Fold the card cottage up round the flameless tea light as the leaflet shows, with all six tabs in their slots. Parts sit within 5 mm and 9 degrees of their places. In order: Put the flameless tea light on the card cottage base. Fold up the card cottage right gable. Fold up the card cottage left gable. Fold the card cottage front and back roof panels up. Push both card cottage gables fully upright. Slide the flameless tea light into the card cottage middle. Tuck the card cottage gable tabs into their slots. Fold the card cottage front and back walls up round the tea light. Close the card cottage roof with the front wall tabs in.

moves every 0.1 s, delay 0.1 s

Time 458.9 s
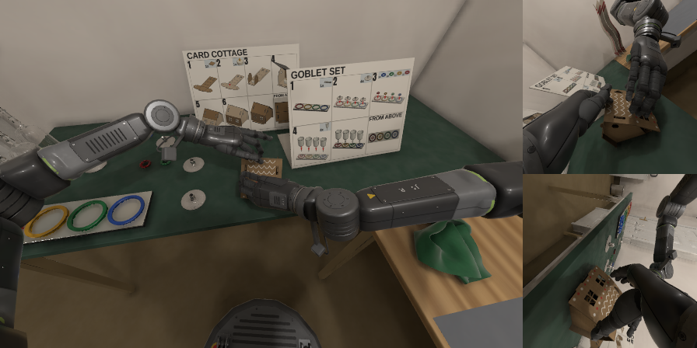C551 R501598320489549586401499488096t515487623i521606624m504607625r488607622l472602603e604550281 L482594336533594504406533489000t553400582i530399626m504398625r482356598l460378587e386561283 E503540

R531496494 Lm500502502
R540498499
R544499503 Lm501501501
R543500506e531491461 Lm502500499
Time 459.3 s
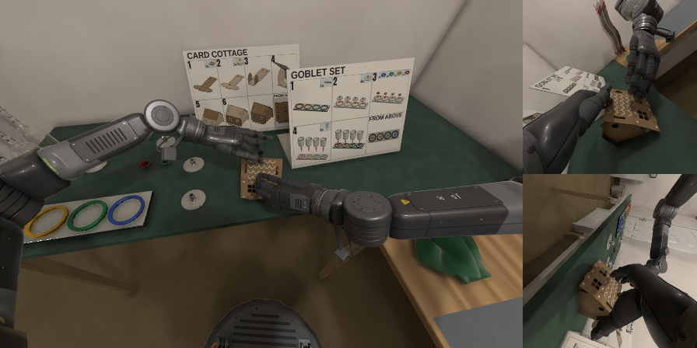C550 R513597319489549586401500488096t515487623i521606624m504607625r488607622l472602603e613549273 L482594336533594504406533489000t553400582i530398626m503398626r482356598l460378587e386561283 E503540

R539502508499501499500 Lm503499498
R538506508498503498500 Lm504497498
R537510507498503497500 Lm504498498
R536512506498503497500 Lm503499499
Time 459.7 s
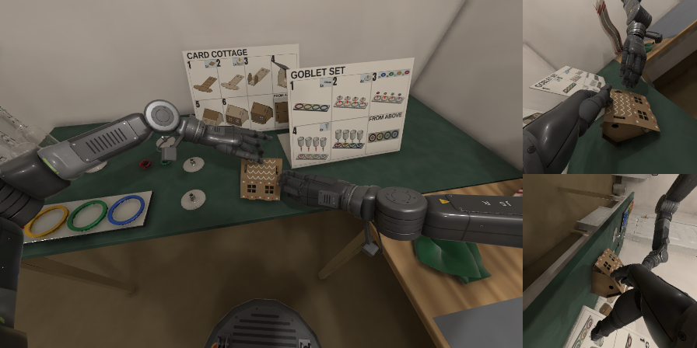C550 R530600322492551586400501490096t515487623i521606624m504607625r488607622l472602603e625546256 L482594336532595504406533489000t553400582i530398625m506396624r482356598l460378587e386561283 E503540

R533513505 Lm501502501
R529512504499502498500 Lm498503502
R522510503499502498500 Lm496503502
R516507504 Lm496503502
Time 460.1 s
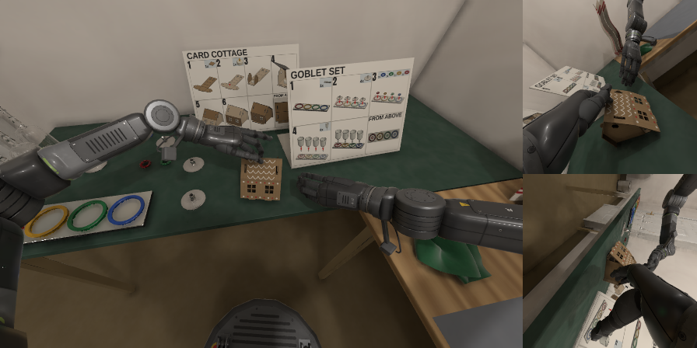C550 R541604324495552585400504492096t515487623i521606624m504607625r488607622l473602603e628547250 L482594336532595504406533489000t553400582i530398626m505396625r482356598l460378587e386561283 E503540

R509504503499501499500 Lm496504502
Lm499502501
Lm502500499
hold
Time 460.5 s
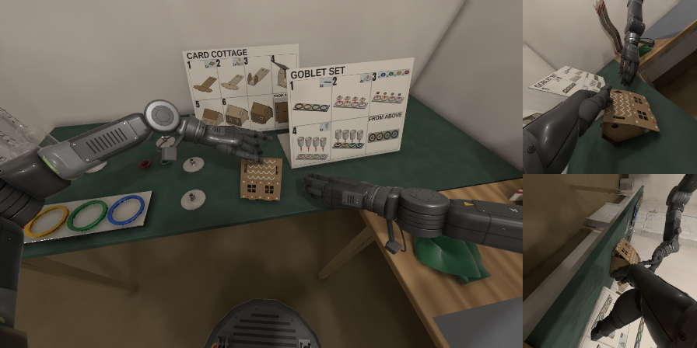C550 R544606325497553585400505494096t515487623i521606624m504607625r488607622l473602603e628546248 L482594336532595504406533489000t553400582i530398625m502399626r482356598l460378587e386561283 E503540

Lm504497498
Lm504497498
Lm504498499
Lm503500500
R499499499 Lm501502501
